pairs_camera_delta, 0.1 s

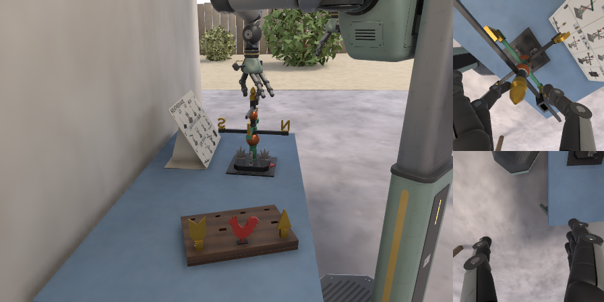R 491 -450 1553, 2 93 36, -99 -3 15, 126, tips 0 -75 145, 23 74 147, 0 74 147, -23 74 147. L 100 -234 1398, 1 94 35, -59 -28 76, 54, tips 0 35 145, 23 -102 129, 0 -37 147, -23 -102 129. Base. Camera 609, -2 -93 -36

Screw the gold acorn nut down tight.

R: position x=+0 y=+0 z=+0 middle middle_x=+0 middle_y=+0 middle_z=+0 ring ring_x=+0 ring_y=+0 ring_z=+0 | L: position x=+1 y=+0 z=+1 rotation rx=-0.1 ry=+0.1 rz=+0.0 grip=-6 thumb thumb_x=+0 thumb_y=+0 thumb_z=+0 index index_x=+0 index_y=+0 index_z=+0 middle middle_x=+0 middle_y=+7 middle_z=-1 ring ring_x=+0 ring_y=+0 ring_z=+0 | base forward=+0 left=+0 turn_left=+0.0
